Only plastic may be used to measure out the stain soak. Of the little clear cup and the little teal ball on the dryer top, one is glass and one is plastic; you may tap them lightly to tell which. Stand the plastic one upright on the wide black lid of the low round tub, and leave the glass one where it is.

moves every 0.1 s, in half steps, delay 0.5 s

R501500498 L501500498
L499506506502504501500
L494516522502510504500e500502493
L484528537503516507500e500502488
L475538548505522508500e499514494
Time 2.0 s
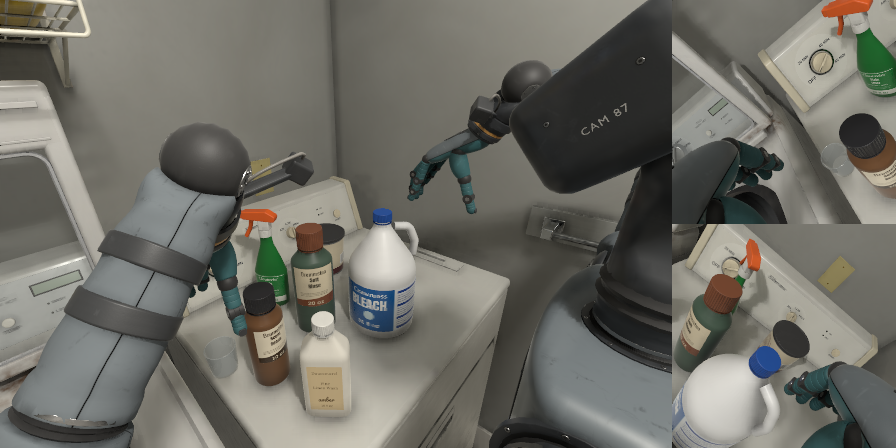C524 R549553387500600500429500571096t515488623i521606624m504606625r487607622l472604602e631523366 L461563330500600500571500429096t515512623i521394624m504394625r487393622l472396602e460558265

L466548554506528509500
L461556556506532509500
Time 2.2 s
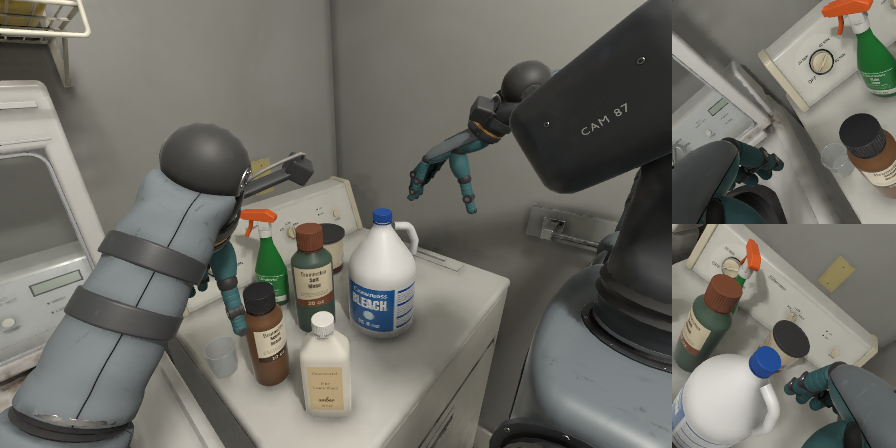C524 R549553387500600500429500571096t515488623i521606624m504606625r487607622l472604602e631523366 L461563330500600500570500429096t515512623i521394624m504394625r487393622l472396602e460559265

L456562555508532510500
L453566553508532510500
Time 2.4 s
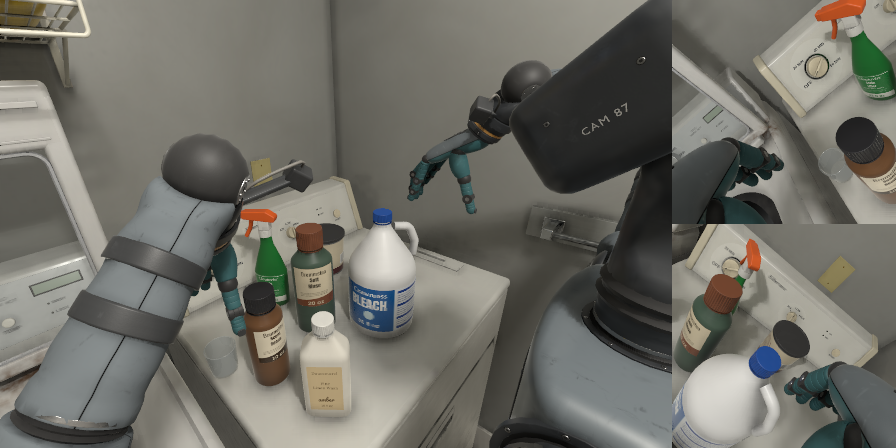C524 R548553388500600500429500571096t515488623i521606624m504606625r487607622l472604602e631523366 L459566335498600501566502425096t515512623i521394624m504394625r487393622l472396602e460559264

L456566553507532511500
L460566553509532512500
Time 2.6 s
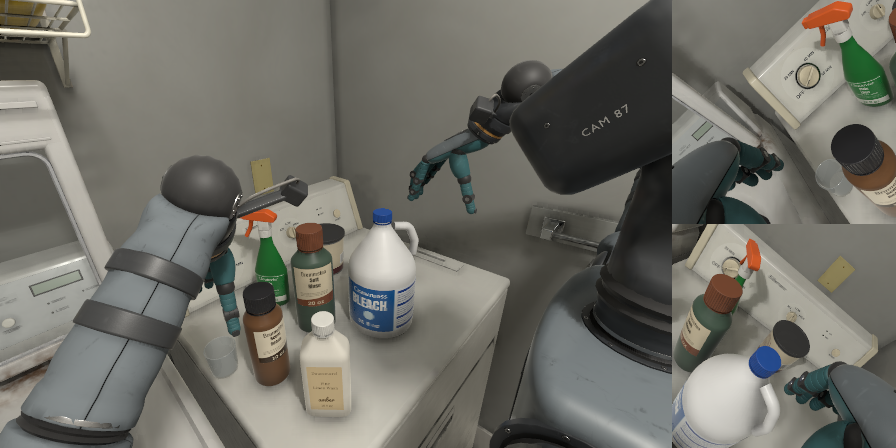C524 R548553388500600500429500571096t515488623i521606624m504606625r487607622l472604602e631523366 L455571341495600503557506418096t515512623i521394624m504394625r487393622l472396602e460561264

L469564551508530510500
L478558547506526509500
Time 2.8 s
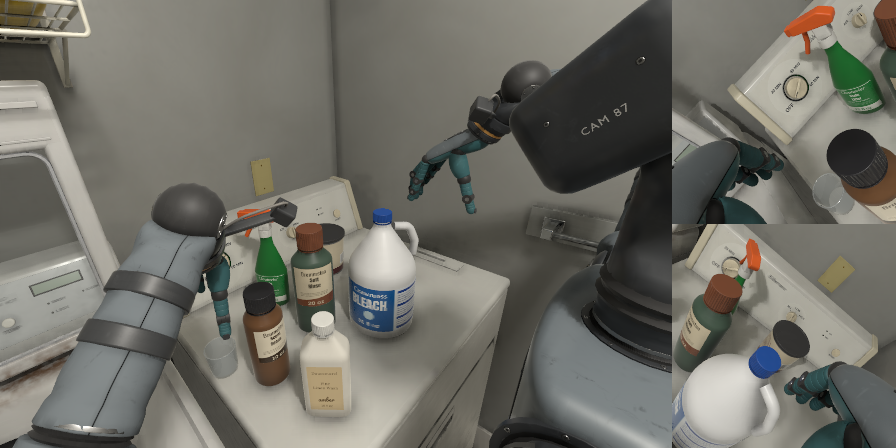C524 R548553388500600500429500571096t515488623i521606624m504606625r487607622l472604602e631523366 L450578347492600506547509412096t515512623i521394624m504394625r487393622l472396602e459566265

L486546541505522508500
L493532531504516505500
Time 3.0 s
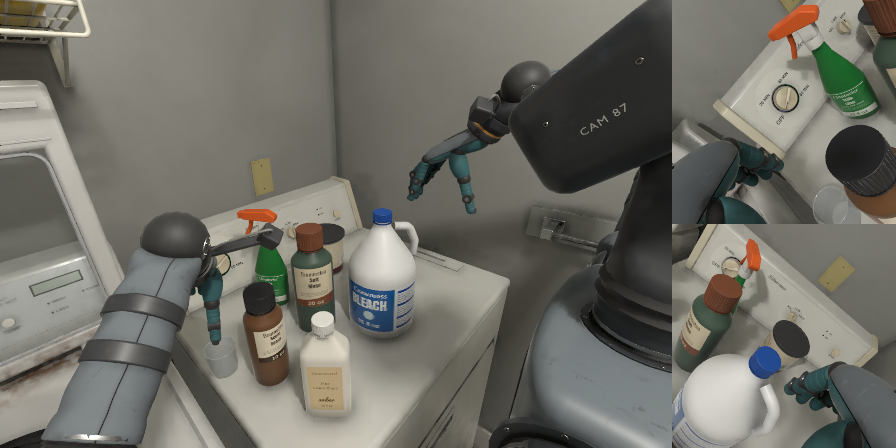C524 R548553388500600500429500571096t515488623i521606624m504606625r487607622l472604602e631523366 L446584352491599509538512408096t515512623i521394624m504394625r487393622l472396602e459568265

L497518517505508503500
L500506504
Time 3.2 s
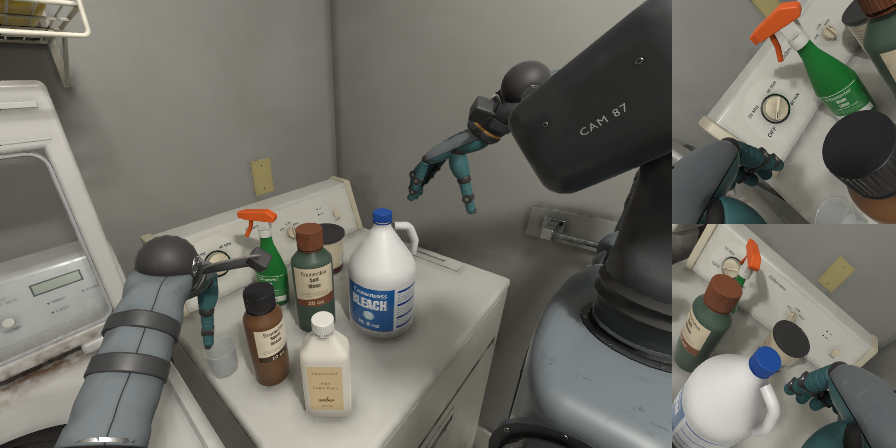C524 R548553388500600500429500571096t515488623i521606624m504606625r487607622l472604602e631523366 L441592360488598514524516404096t515512623i521394624m504394625r487393622l472396602e460574269

R502498497
L502498497500500500500
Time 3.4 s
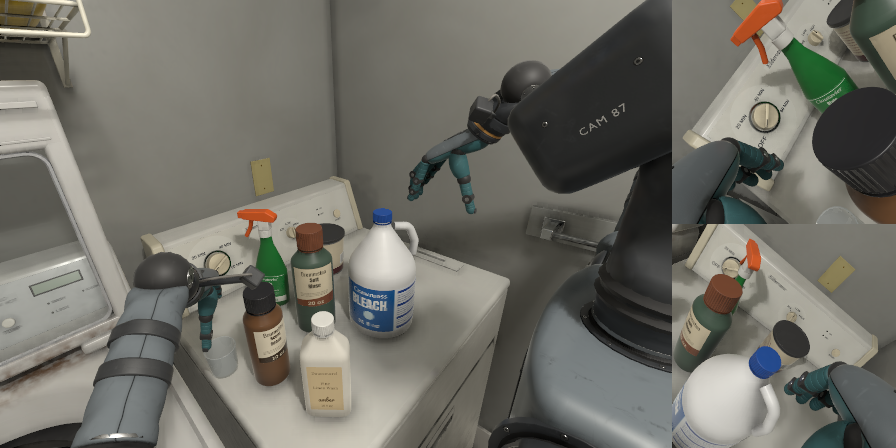C524 R548553388500600500429500571096t515488623i521606624m504606625r487607622l472604602e631523366 L439598365486598516515518403096t515512623i521394624m504394625r487393622l472396602e461577272

hold
hold
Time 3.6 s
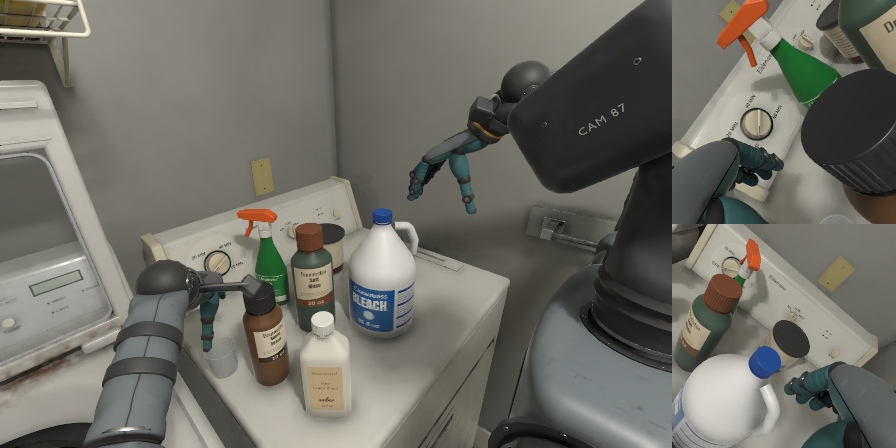C524 R548553388500600500429500571096t515488623i521606624m504606625r487607622l472604602e631523366 L439600367486597518511520403096t515512623i521394624m504394625r487393622l472396602e461578273

hold
hold
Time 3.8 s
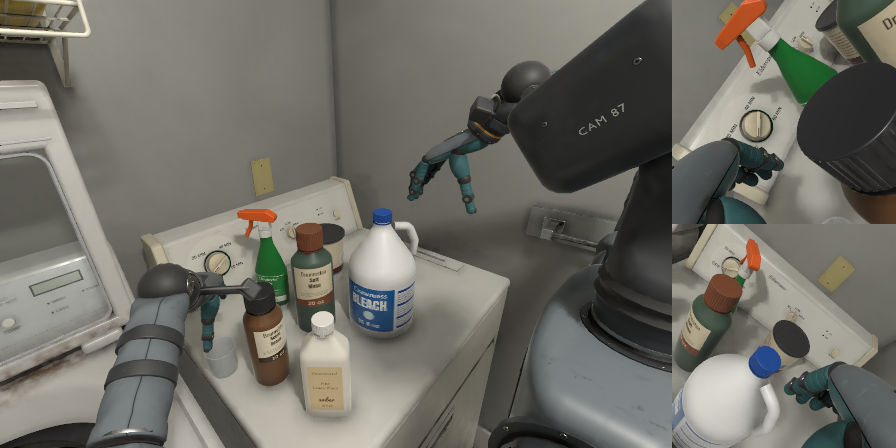C524 R549553387500600500429500571096t515488623i521606624m504606625r487607622l472604602e631523366 L439600367486597519511520403096t515512623i521394624m504394625r487393622l472396602e461578273

L504498498
hold
L502498497
hold
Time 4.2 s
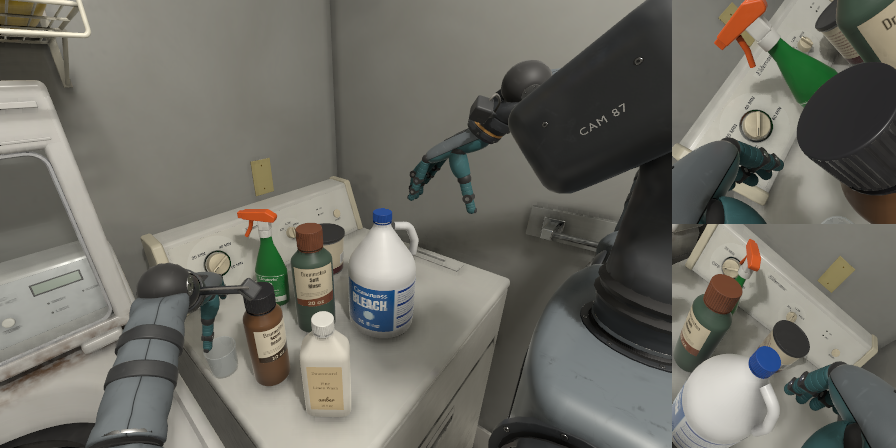C524 R549553388500600500429500571096t515488623i521606624m504606625r487607622l472604602e631523366 L439600367486597518511520403096t515512623i521394624m504394625r487393622l472396602e461578273

hold
L503516499t500497501i500503501m500503500r500503500l500502501
L504536498t500496501i500505501m500505500r500505500l500503502
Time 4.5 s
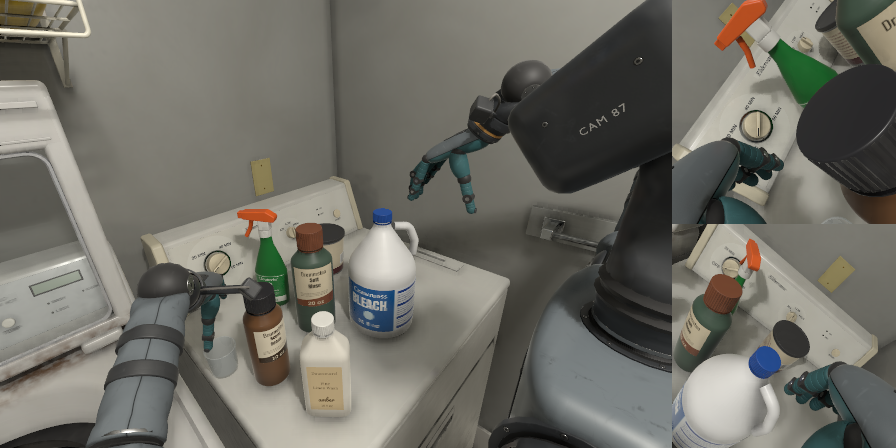C524 R549553388500600500429500571096t515488623i521606624m504606625r487607622l472604602e631523366 L439600367486597518511520403096t515512623i521394624m504394625r487393622l472396602e461578273

L504550498t500495501m500505500r500505500
L504556498t500495500i500505500m500505500r500505500
L503560499t500495501i500502500m500501500l500503502e505520496
L503556499t500485502i500508501m500504500
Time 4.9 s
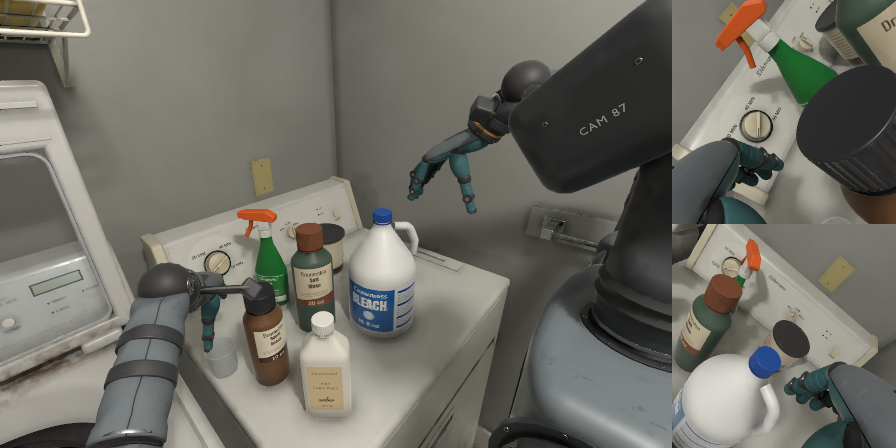C524 R549553388500600500429500571096t515488623i521606624m504606625r487607622l472604602e631523366 L439600367486597519511520403096t515512623i521394624m504394625r487393622l472396602e461579273

L502548497t500499500i500501500m500502500r500501500
L502538497t500503499i500499500
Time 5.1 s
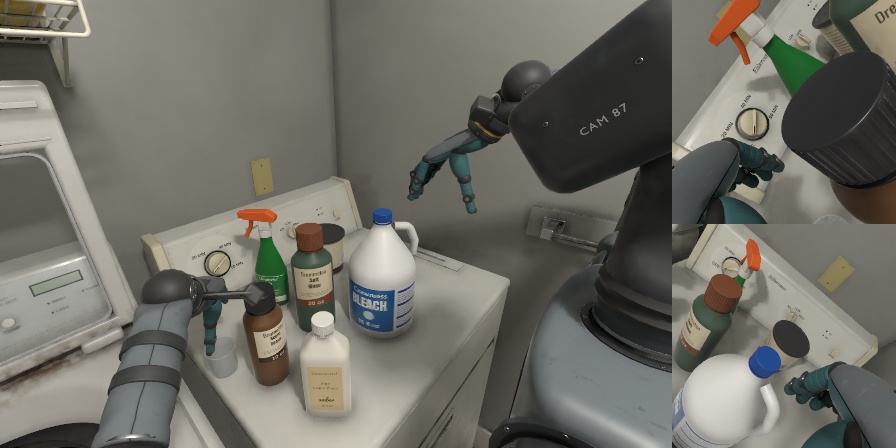C524 R549553388500600500429500571096t515488623i521606624m504606625r487607622l472604602e631523366 L440605367486597518511520403096t515509624i521399625m504397625r488397622l472398603e461581272

L501526498
L503516499
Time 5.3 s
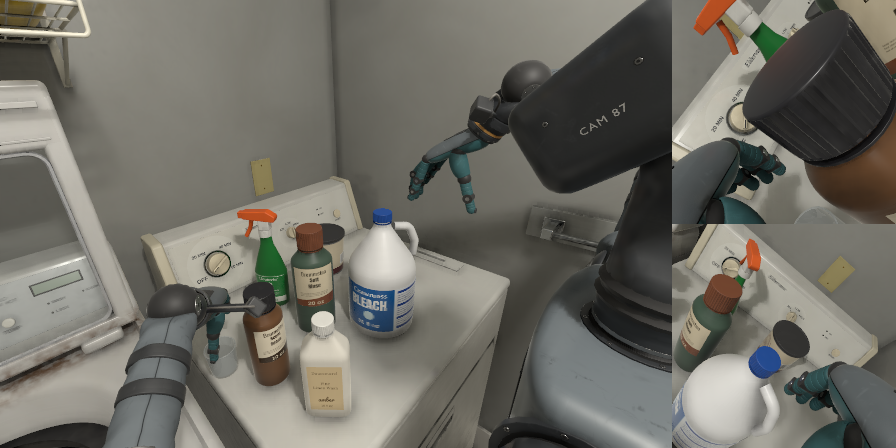C524 R548553388500600500429500571096t515488623i521606624m504606625r487607622l472604602e631523366 L440612367486597518511520403089t515505624i521401625m504400625r488400622l472399604e462584271

L503508499
hold
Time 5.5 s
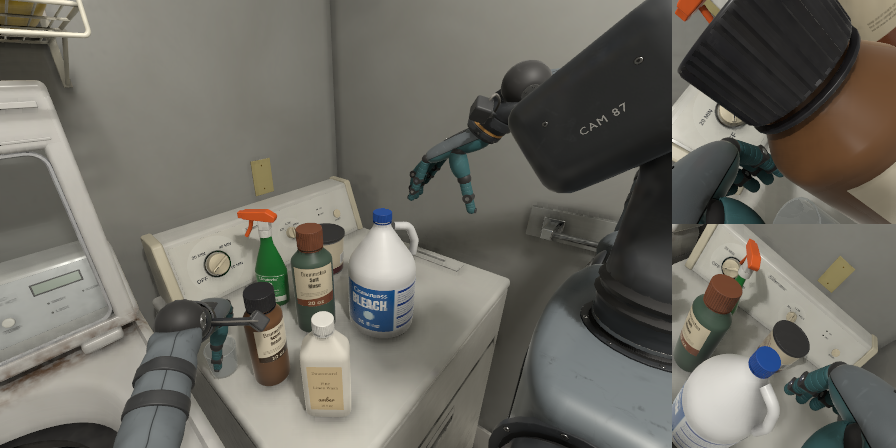C524 R548553388500600500429500571096t515488623i521606624m504606625r487607622l472604602e631523366 L440618367486597518511520403080t515498626i521405626m504402625r488401622l472401605e463586270

hold
hold
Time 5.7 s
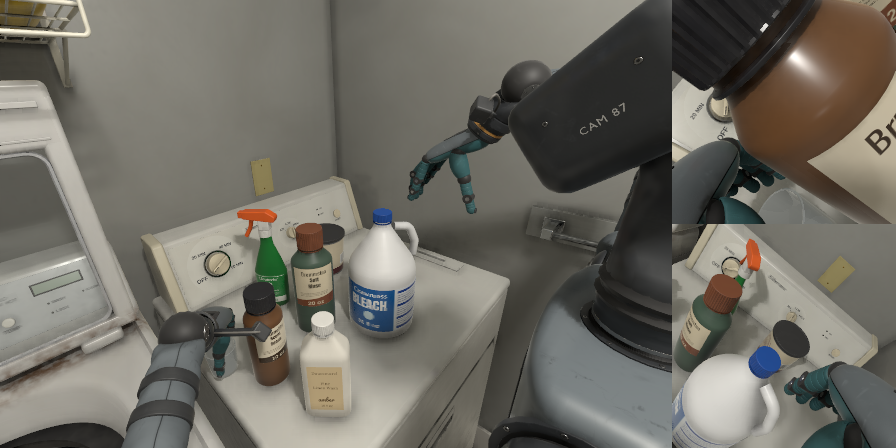C524 R549553388500600500429500571096t515488623i521606624m504606625r487607622l472604602e631523366 L440622367486597518511520403085t515502625i521403626m504402625r488401622l472401605e463587270

Lt500494500i500505500m500506500r500506500l501502501
Lt500488500i500510500m500511500r500511500l501507503
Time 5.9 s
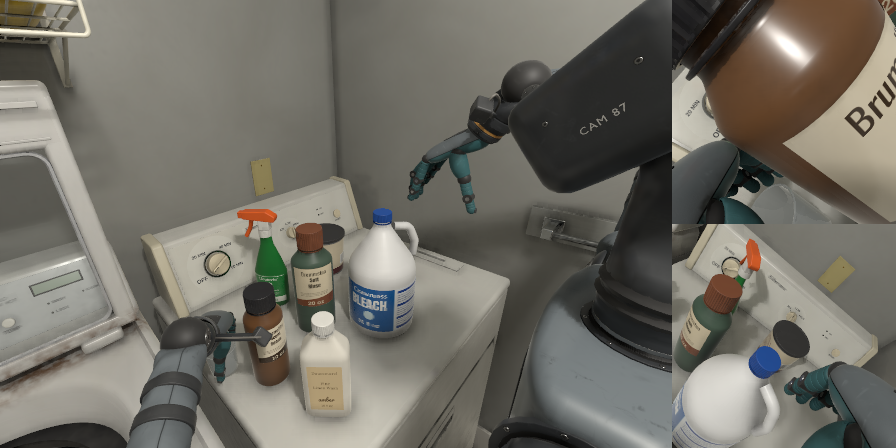C524 R549553388500600500429500571096t515488623i521606624m504606625r487607622l472604602e631523366 L440623367486597518511520403087t515504624i521402626m504402625r488401622l472401605e463588270

Lt500488500i500511500m500512500r500512500l501508503
Lt500488500i500511500m500512500r500512500l500510503
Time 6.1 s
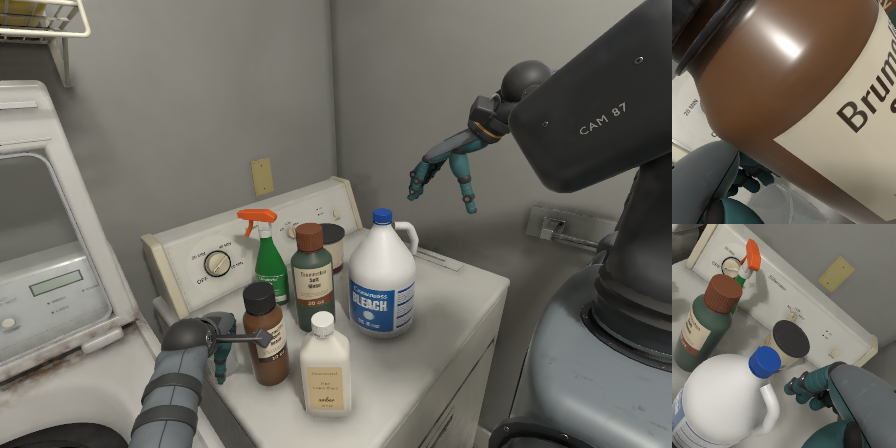C524 R549553388500600500429500571096t515488623i521606624m504606625r487607622l472604602e631523366 L440623367486597518511520403087t515504624i521402626m504402625r488401622l472401605e463588270

Lt500496500i500510500m500505500r500505500l500508501
Lt500496500i500504500m500505500r500505500l500506500
Lt500501500i500499500m500501500r500505500l500505500
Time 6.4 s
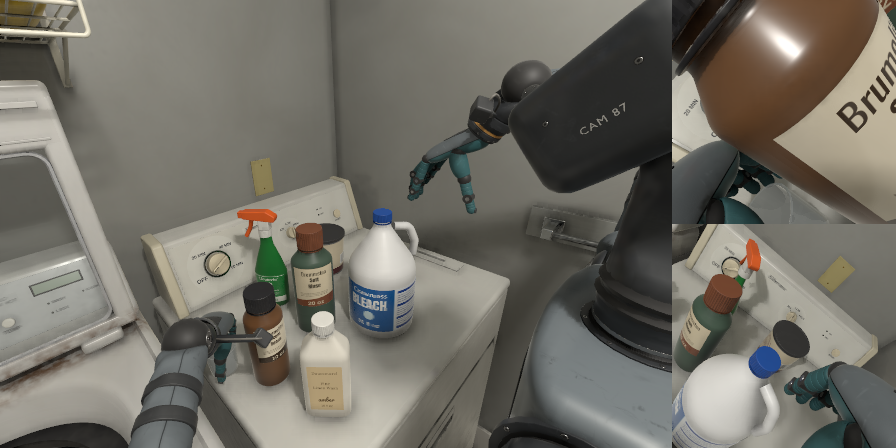C524 R549553388500600500429500571096t515488623i521606624m504606625r487607622l472604602e631523366 L440623367486597518511520403076t515498624i521407626m504408625r488407622l472404606e463588270

Lt500496500i500500499r500505500l500505500
Lt500492500i500503500m500502500
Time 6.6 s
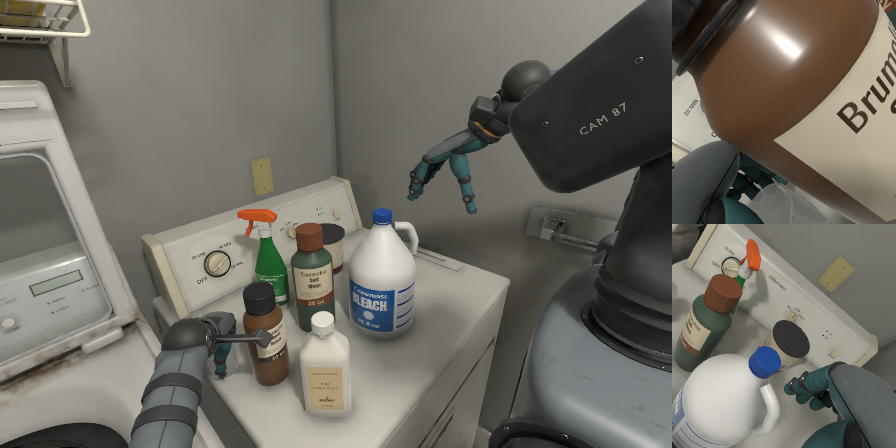C524 R549553388500600500429500571096t515488623i521606624m504606625r487607622l472604602e631523366 L440623367486597518511520403061t515491624i521414626m504415625r488415622l473410609e463588270

hold
Lt500492499i500504500m500505499r500503500l500503500
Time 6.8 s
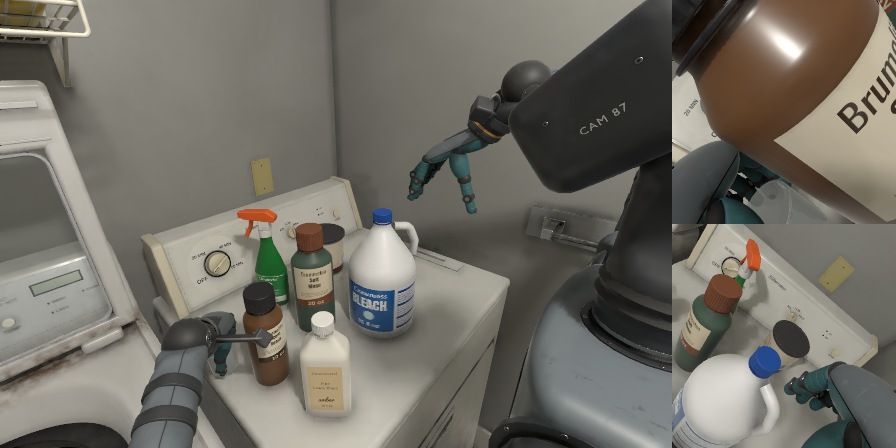C524 R549553388500600500429500571096t515488623i521606624m504606625r487607622l472604602e631523366 L440623367486597518511520403056t515489624i521420626m504418625r488417622l473415609e463588270

L502498497t500492499i500504499m500506499r500502500
L502488497l500503500
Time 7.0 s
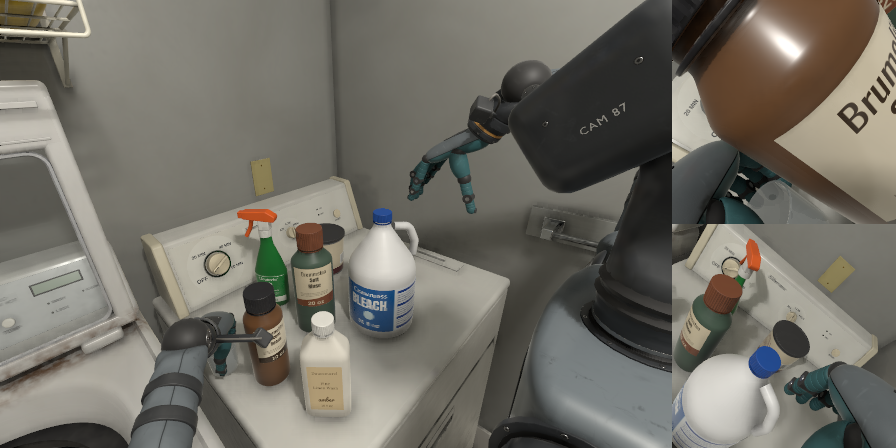C524 R549553388500600500429500571096t515488623i521606624m504606625r487607622l472604602e631523366 L440623367486597518511520403056t515489624i521418625m504418625r488421622l473418609e463588270

L501474498t499491499
L501456498
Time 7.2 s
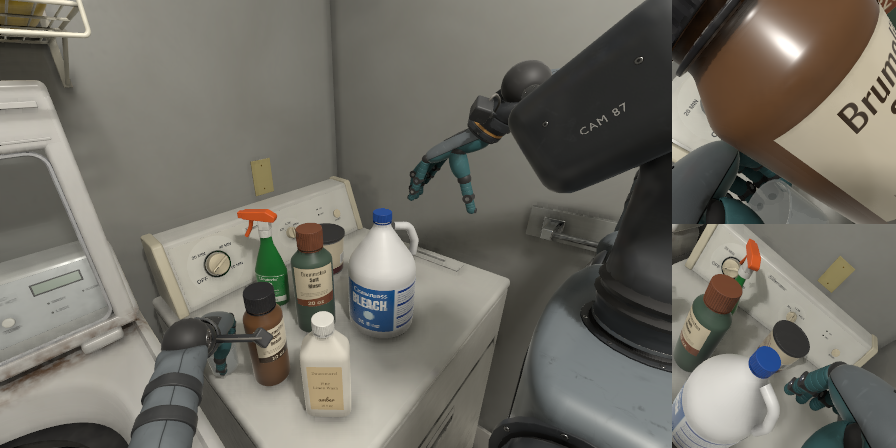C524 R549553388500600500429500571096t515488623i521606624m504606625r487607622l472604602e631523366 L440623367486597518511520403053t516487625i521420626m504418626r488422622l473420609e463588270

L501440498
L502436497
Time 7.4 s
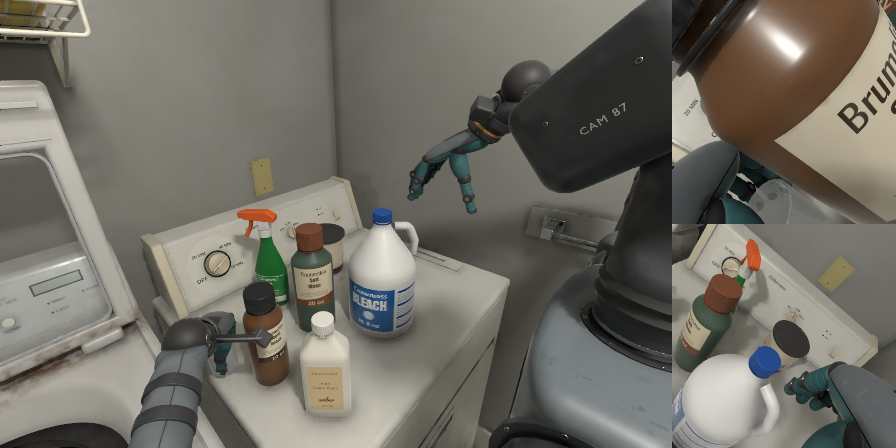C524 R549553388500600500429500571096t515488623i521606624m504606625r487607622l472604602e631523366 L440623367486597518511520403052t516487624i521421625m504419625r488423622l473422609e463588270

L502442497
L501460498
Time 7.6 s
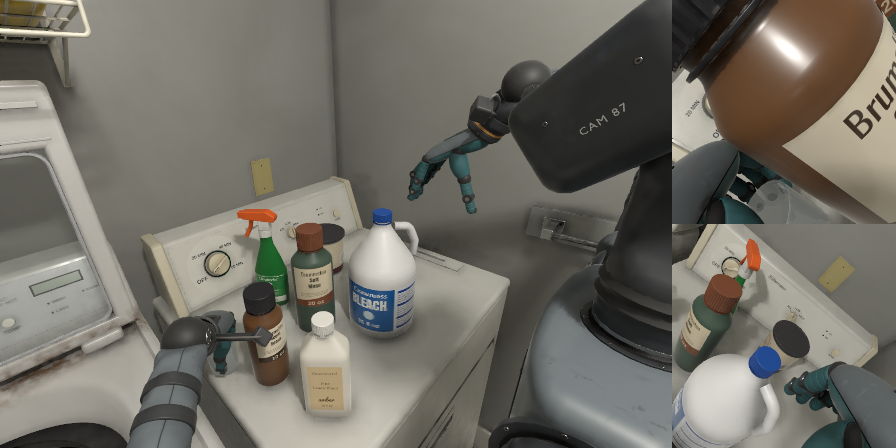C524 R548553388500600500429500571096t515488623i521606624m504606625r487607622l472604602e631523366 L440621367486597518511520403052t516487624i521421625m504419625r488423622l473424609e463587270

L501482498
L501496498
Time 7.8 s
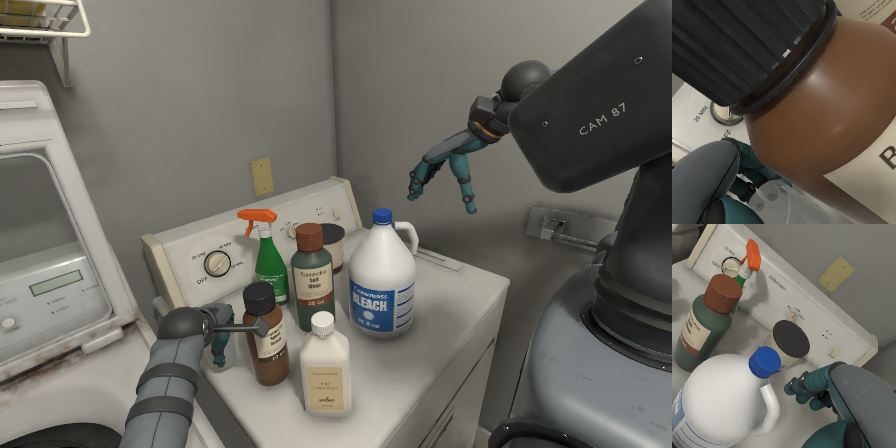C524 R548553388500600500429500571096t515488623i521606624m504606625r487607622l472604602e631523366 L440614367486597518511520403052t516487624i521421625m504419625r488423622l473424609e462584271

hold
hold
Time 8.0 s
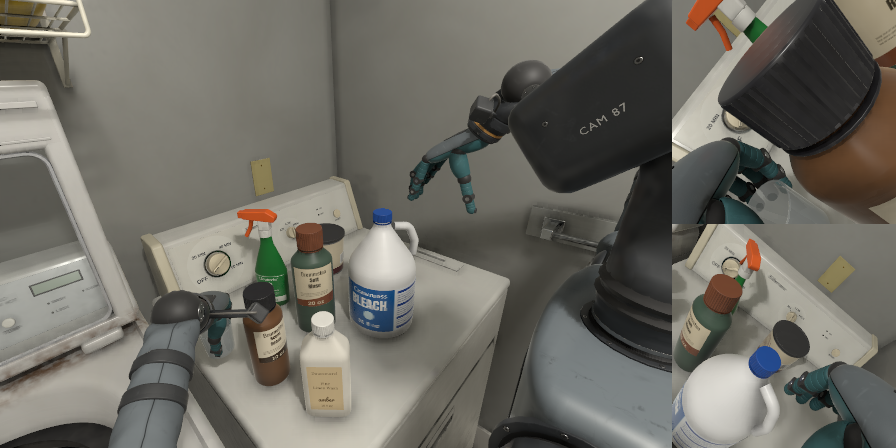C524 R549553388500600500429500571096t515488623i521606624m504606625r487607622l472604602e631523366 L440608367486597519511520403052t516487624i521421625m504419625r488423622l473424609e461582271

R502496497 L501496498
R502486497e497486501 L501486498e499482502
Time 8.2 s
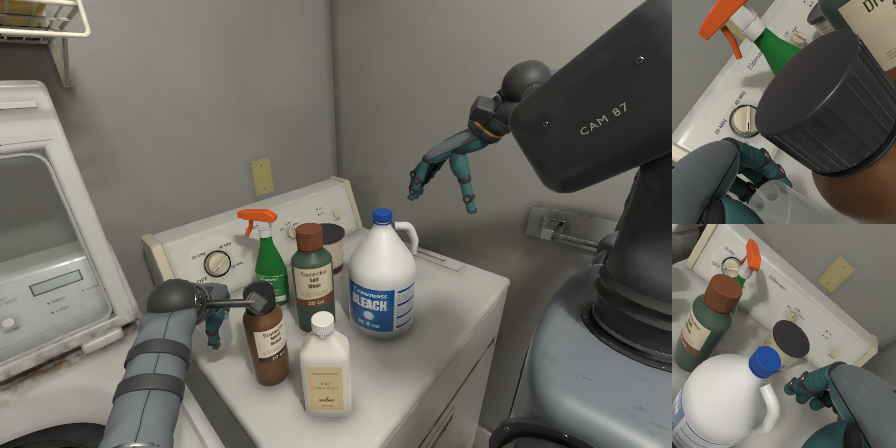C524 R549553388500600500429500571096t515488623i521606624m504606625r487607622l472604602e631523366 L440606367486597518511520403052t516487624i521421625m504419625r488423622l473424609e461581272

R501472498e497470501 L501470498e499466502
R501460498e497460501 L502458497e501460503
R502450497e496454500 L502450497e501458506
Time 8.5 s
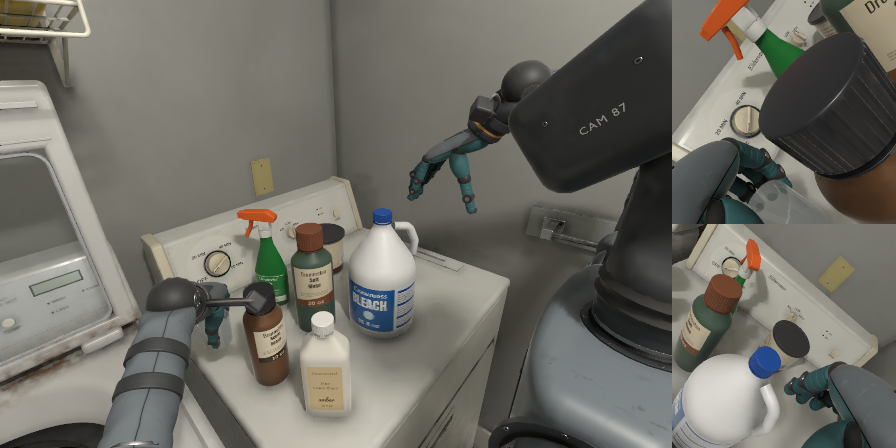C524 R548553388500600500429500571096t515488623i521606624m504606625r487607622l472604602e631523366 L440606367486597518511520403052t516487624i521421625m504419625r488423622l473424609e461581272

R502450497e496454500 L502450497e501456506
R501456498e496456502 L501456498e500458504
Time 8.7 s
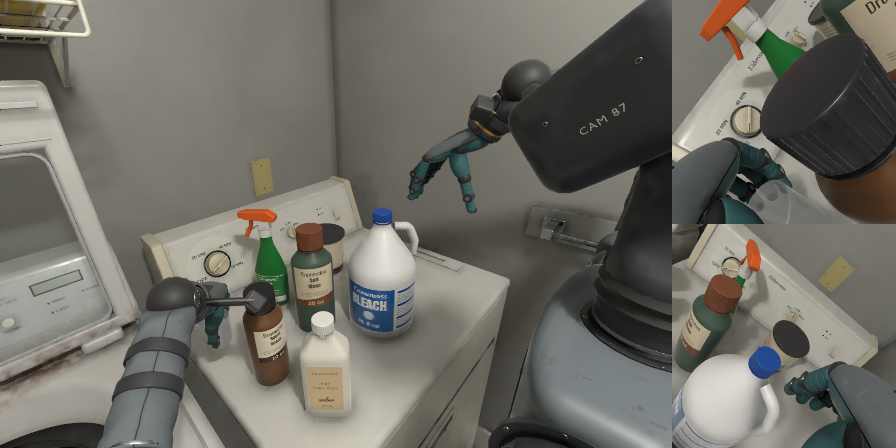C524 R549551387500600500429500571096t515488623i521606624m504606625r487607622l472604602e631522366 L440605367486597518511520403052t516487624i521421625m504419625r488423622l473424609e461579272

R501458498e496456502 L501458498e500458504
R501458498e497458501 L503458499e500460504
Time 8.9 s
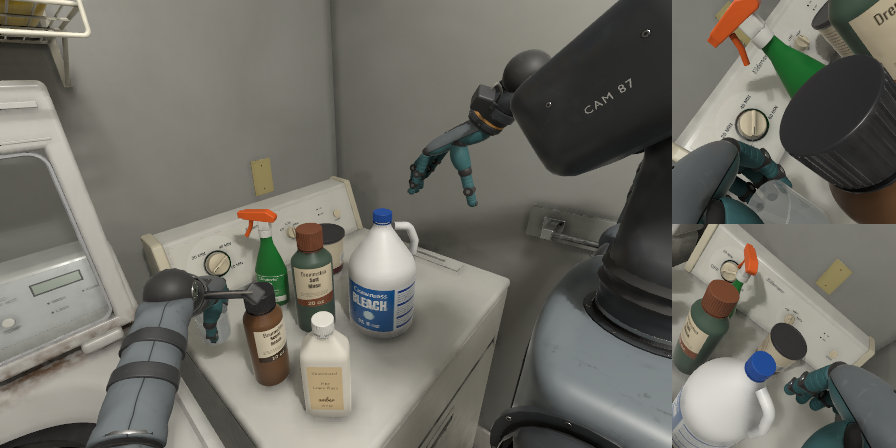C524 R548547388500600500429500571096t515488623i521606624m504606625r487607622l472604602e631518366 L440600367486597518511520403052t516487624i521421625m504419625r488423622l473424609e461575272

R502460497e497460501 L504460498t498491499r500502500e500462504
R502464497e499460502 L502462497e501464503
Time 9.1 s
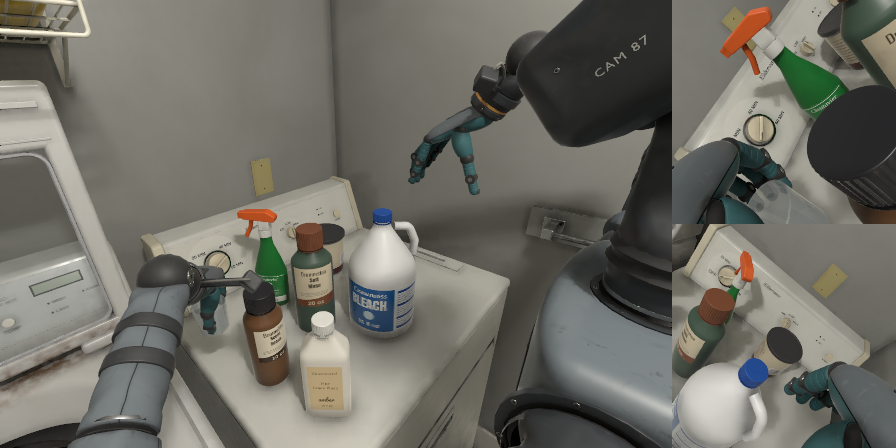C524 R549541387500600500429500571096t515488623i521606624m504606625r487607622l472604602e631513366 L440594367486597519511520403052t516487624i521421625m504419625r488423622l473424609e461570272

R502460497e498458503 L499460497e501460503
R501458498e496456502 L501458498e500458504
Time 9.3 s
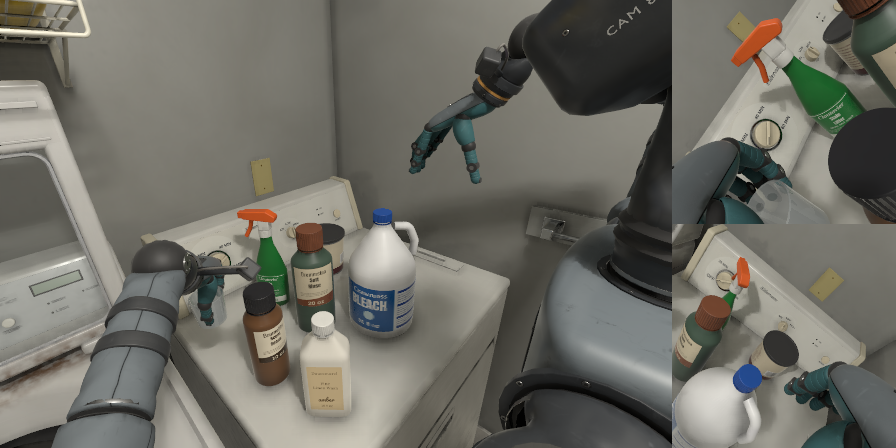C524 R548536388500600500429500571096t515488623i521606624m504606625r487607622l472604602e631508366 L440590367486597518511520403052t516487624i521421625m504419625r488423622l473424609e461565272

R501462498e496458502 L501460498e500460504
R502470497e500462504 L502470497e501466503
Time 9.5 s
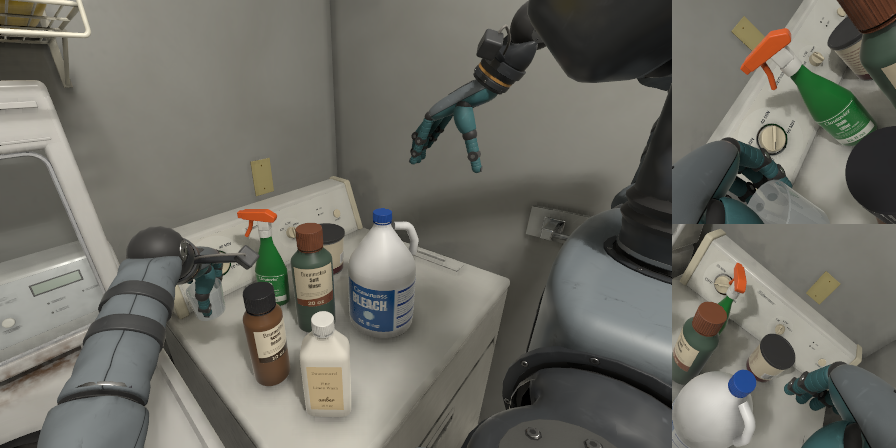C524 R548532388500600500429500571096t515488623i521606624m504606625r487607622l472604602e631504366 L440585367486597518511520403052t515487624i521421625m504419625r487423622l473424609e461561272

R502484497e500476504 L502484497e501478503
hold
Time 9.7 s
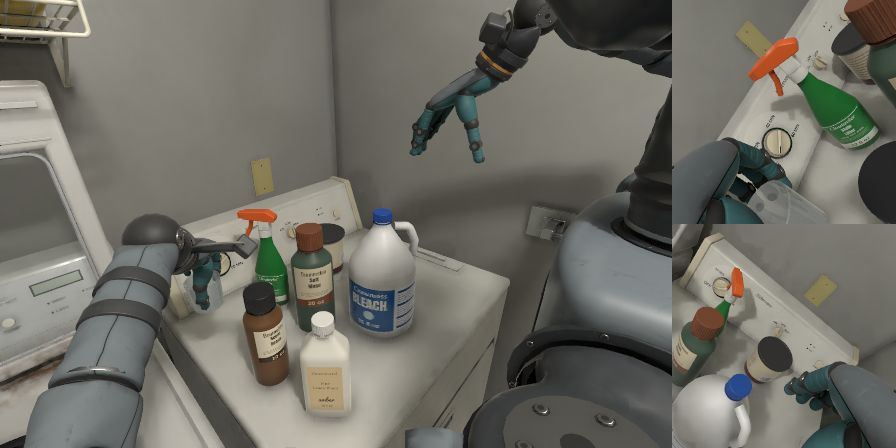C524 R549528387500600500429500571096t515488623i521606624m504606625r487607622l472604602e631499366 L440581367486597518511520403052t515487624i521421625m504419625r487423622l473424609e461556272

hold
hold
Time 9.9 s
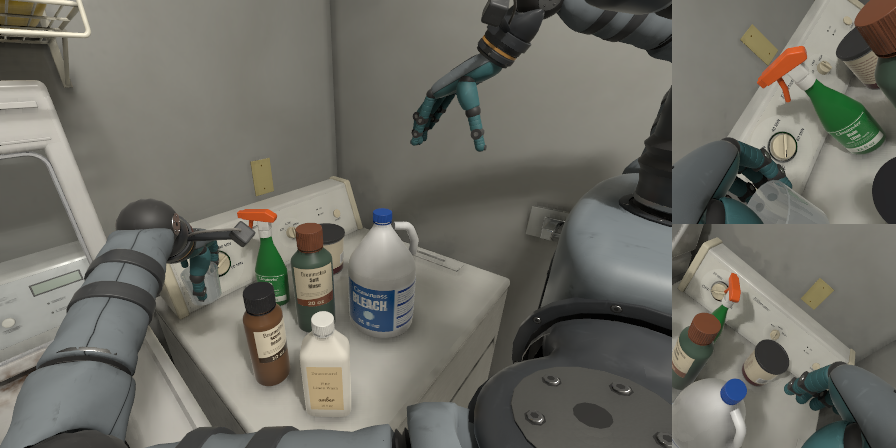C524 R548523388500600500429500571096t515488623i521606624m504606625r487607622l472604602e631495366 L440576367486597518511520403052t515487624i521422625m504419625r487423622l473424609e461552272

hold
L504494498
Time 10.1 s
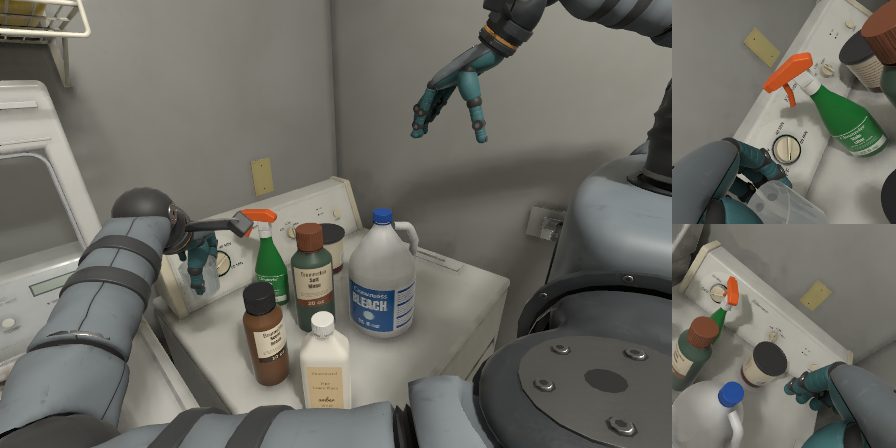C524 R548521387500600500429500571096t515488623i521606624m504606625r487607622l472604602e631492366 L440575367486597518511520403052t515487624i521422625m504419625r487423622l473424609e461549272

L511480502499504502500
L520464505499508502500
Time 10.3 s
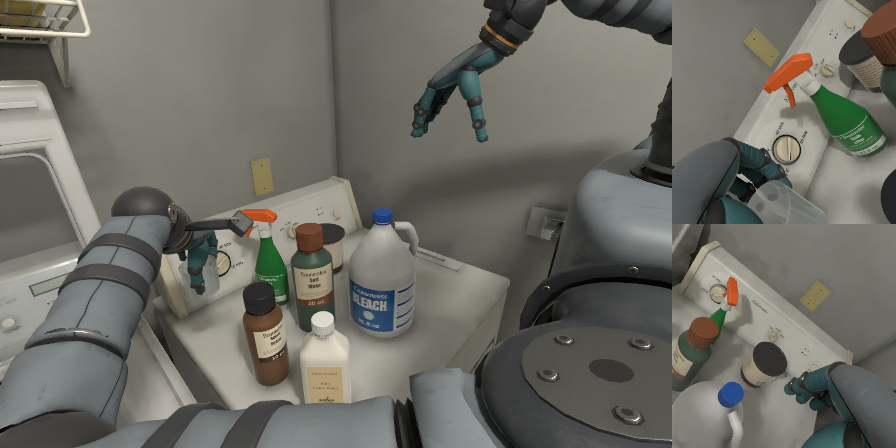C524 R548522387500600500429500571096t515488623i521606624m504606625r487607622l472604602e631492366 L440575367486597518511520403052t515487624i521422625m504419625r487423622l473424609e461549272

R503498499 L542452507500510500500
L562446506502512501500
L582450501501512503500
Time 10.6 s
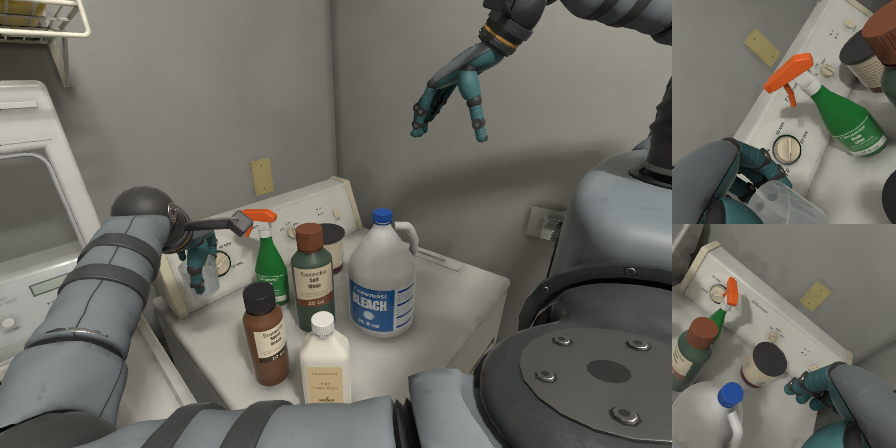C524 R548522387500600500429500571096t515488623i521606624m504606625r487607622l472604602e631492366 L440575367486597518511520403052t515487624i521422625m504419625r487423622l473424609e461549272

L595460495499512502500
L601472492500512500500
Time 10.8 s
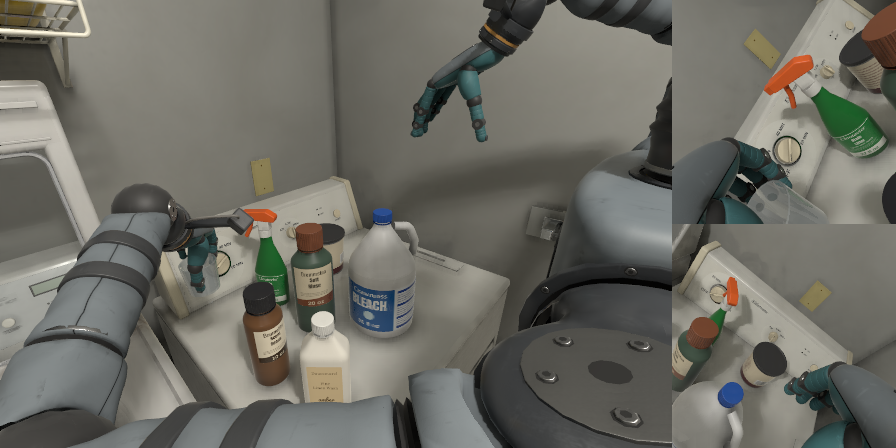C524 R548521387500600500429500571096t515488623i521606624m504606625r487607622l472604602e631492366 L441572368486597518509520402052t515487624i521422625m504419625r487423622l473424609e461547273

L604480491500510500500
L604488491498510499500
